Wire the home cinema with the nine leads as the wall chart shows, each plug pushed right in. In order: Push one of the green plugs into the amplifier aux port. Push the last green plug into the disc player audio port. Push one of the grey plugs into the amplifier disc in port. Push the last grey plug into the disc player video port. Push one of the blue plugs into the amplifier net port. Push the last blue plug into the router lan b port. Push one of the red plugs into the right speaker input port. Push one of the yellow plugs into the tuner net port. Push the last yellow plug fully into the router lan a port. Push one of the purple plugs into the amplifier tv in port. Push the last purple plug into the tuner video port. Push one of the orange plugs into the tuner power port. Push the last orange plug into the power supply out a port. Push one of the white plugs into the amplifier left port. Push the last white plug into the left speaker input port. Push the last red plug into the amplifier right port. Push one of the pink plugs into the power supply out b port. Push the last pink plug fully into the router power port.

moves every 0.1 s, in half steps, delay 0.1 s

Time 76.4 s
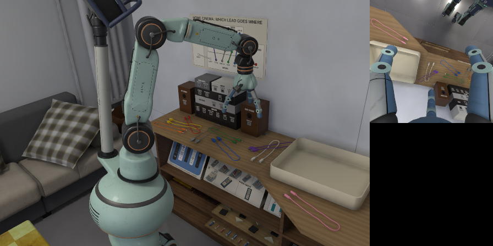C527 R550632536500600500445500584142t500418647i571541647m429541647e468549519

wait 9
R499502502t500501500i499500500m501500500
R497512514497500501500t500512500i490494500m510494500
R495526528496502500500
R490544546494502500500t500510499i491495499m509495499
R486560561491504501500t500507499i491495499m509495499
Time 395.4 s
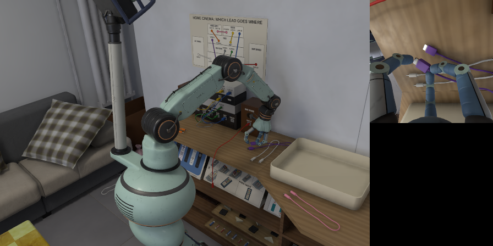C527 R579717607476597500597524501027t500452641i508501635m492501635e537601573

hold
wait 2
Rt500515498
Rt500524498
Rt500523497
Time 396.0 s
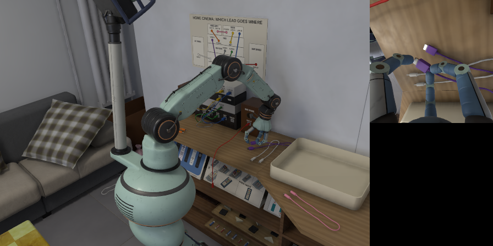C527 R579717607476597500597524501024t500455641i508501635m492501635e537601572

Rt500523494
Rt500523493i489497493
Rt500523493m510494493
Rt500523492i490493492m510492492
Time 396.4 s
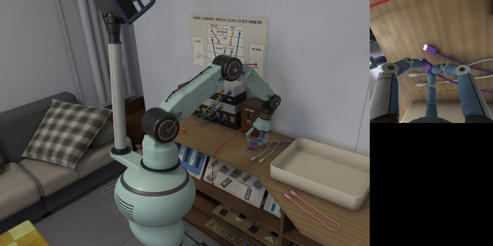C527 R579717607476597500597524501015t500473643i508506637m492506636e537601573

hold
hold
hold
R504490500503506499500
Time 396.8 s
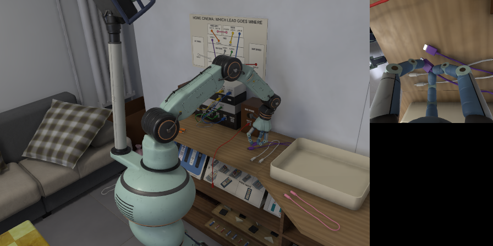C527 R579717607476597500597524501014t500475645i508507637m492507637e537601573

R511476500505512498500
R518462499506518496500
R523452496508522497500
R529440497512530496500
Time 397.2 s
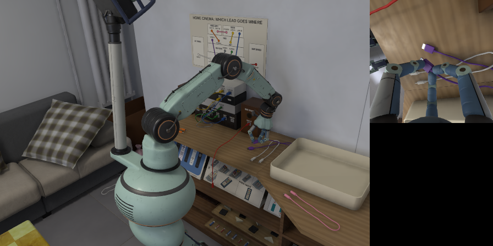C527 R582712607478597505597523494013t500476645i508507637m492507637e537597570

R532434496514538497500
R536434497515544500500
R535438499517546500500
R534442501517546500500
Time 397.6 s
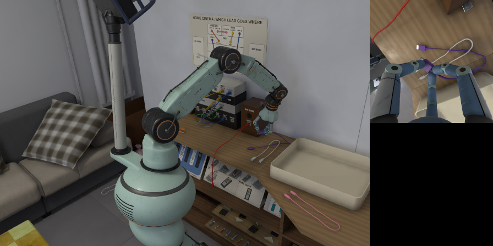C527 R589699607483597520593523470013t500476645i508507637m492507637e535589564

R532444500516546502500
R532450500517546505500
R532454500519546508500
R533456498519546508500
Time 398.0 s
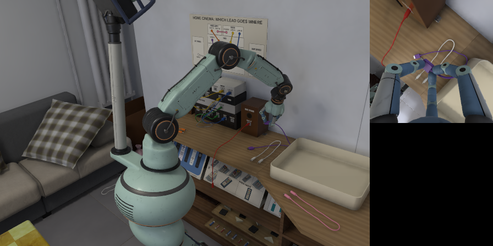C527 R597685608492592538574531441013t500476645i508507637m492507637e533582556

R532458500520546508500
R532456500520546510500
R532452502520544510500
R530452501521544511500
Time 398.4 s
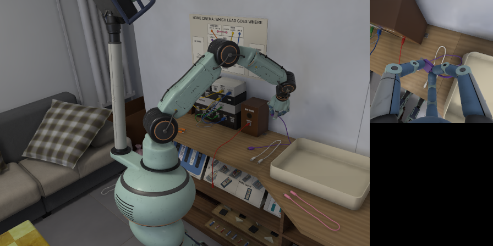C527 R603677608500586551551544426013t500476645i508507637m492507636e532579553

R530448501523544512500
R532442502523542512500
R529440503523540512500
R528434505526540511500
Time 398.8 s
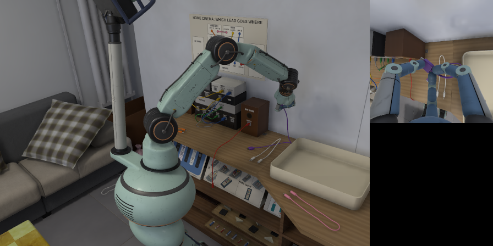C527 R610665609511577562521559422013t500476645i508507637m492507636e530575549

R527432507526538511500
R526430506524534510500
R521434506523528507500
R519440508521524506500
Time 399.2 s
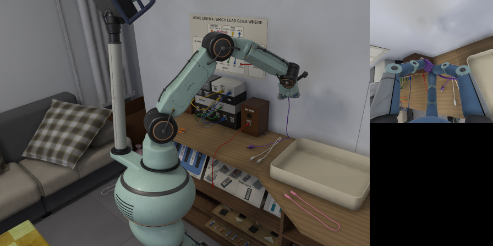C527 R617650610524566571495574433013t500476645i508507637m492507636e526570547

R517448507519520506500
R515454506517516505500
R513460505514514503500
R509470504510512502500
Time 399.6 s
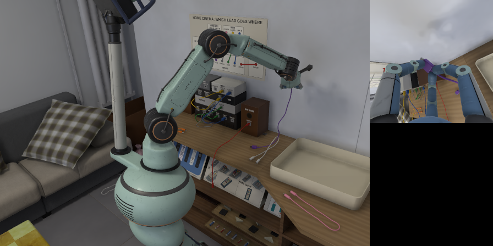C527 R621637612534556575481583447013t500476645i508507637m492507636e522567546

R506476502509508504500
R504488502506504502500
R502496501
hold
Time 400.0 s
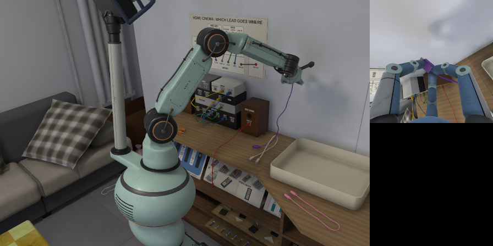C527 R622633612537553576477585452013t500476645i508507637m492507636e521566546

R500500500
hold
hold
hold
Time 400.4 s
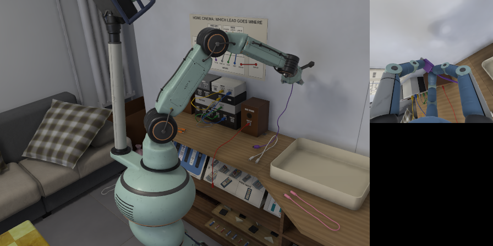C527 R622633612537553576477585452013t500476645i508507637m492507636e521566546

hold
hold
R500486500
R502472501
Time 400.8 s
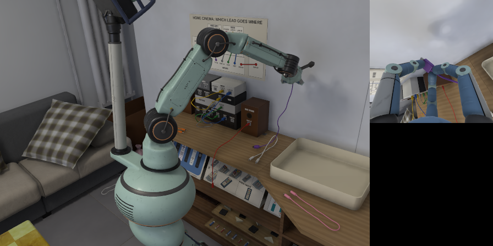C527 R622633612537553576477585452013t500476645i508507637m492507636e521566545

R503464499
R501462498
R502460496
R503460497
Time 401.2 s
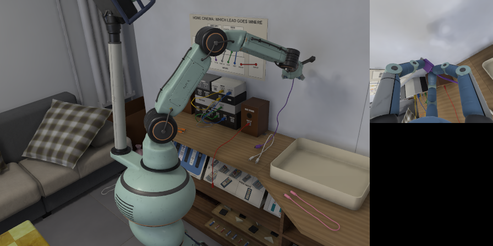C527 R623626612537553576477585452013t500476645i508507637m492507636e519565545

R503458497
R503458499
R501458498
R501458498
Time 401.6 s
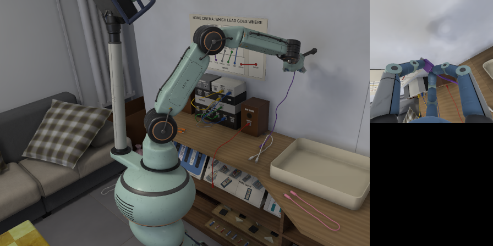C527 R623616612537553576477585452013t500476645i508507637m492507636e517563544

R502458496
R503460499
R503464499
R500468500
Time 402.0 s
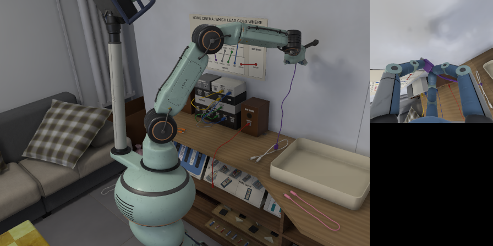C527 R624608611537553576477585452013t500476645i508507637m492507636e517563543

R501470498
R501474498
R500486500
R500494500
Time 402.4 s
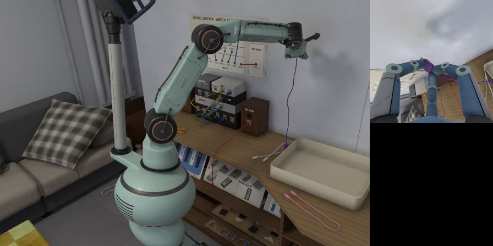C527 R624601611537553576477585452013t500476645i508507637m492507636e516562543

hold
hold
hold
hold
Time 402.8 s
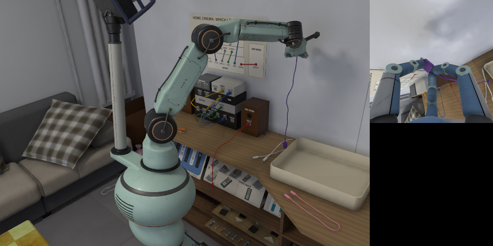C527 R624601611537553576477585452013t500476645i508507637m492507636e516562543

hold
hold
hold
hold
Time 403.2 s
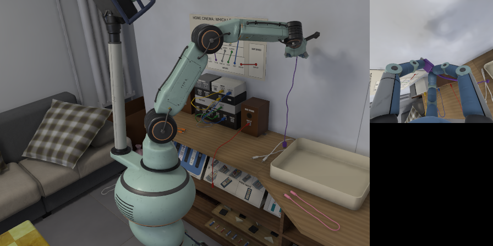C527 R624601611537553576477585452013t500476645i508507637m492507636e516562543

hold
hold
hold
R500488500
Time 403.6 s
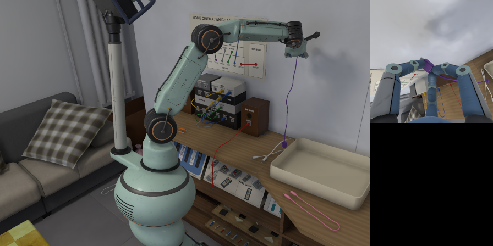C527 R624601611537553576477585452013t500476645i508507637m492507636e516562543

R501476498
R499468497
R499462497
R499462497
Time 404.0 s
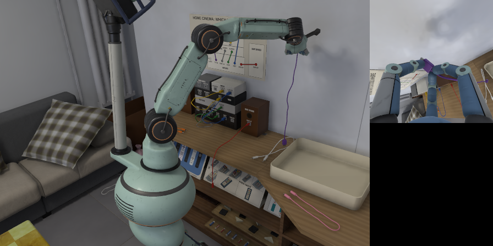C527 R624596610537553576477585452013t500476645i508507637m492507636e516562543

R500466496
R499474497
R501480498
hold
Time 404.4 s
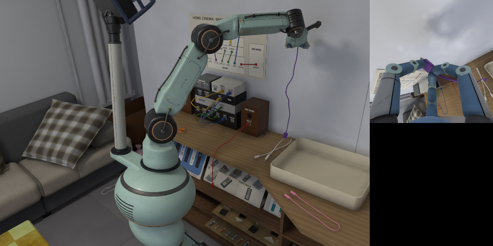C527 R624589610537553576477585452013t500476645i508507637m492507636e516562542

R500498500
hold
hold
hold
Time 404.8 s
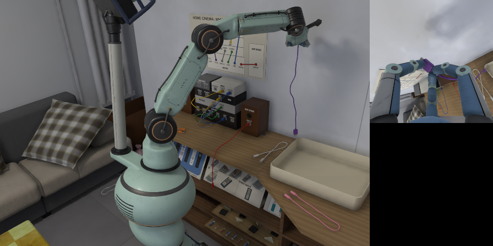C527 R624588610537553576477585452013t500476645i508507637m492507636e516562542

hold
hold
hold
hold
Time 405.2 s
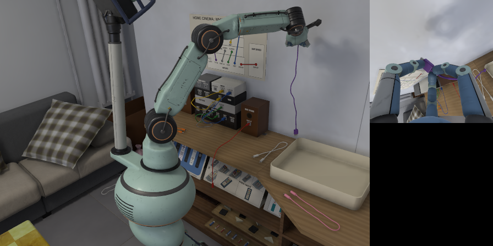C527 R624588610537553576477585452013t500476645i508507637m492507636e516562542

hold
hold
hold
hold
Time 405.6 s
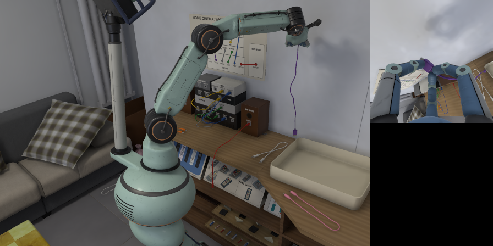C527 R624588610537553576477585452013t500476645i508507637m492507636e516562542

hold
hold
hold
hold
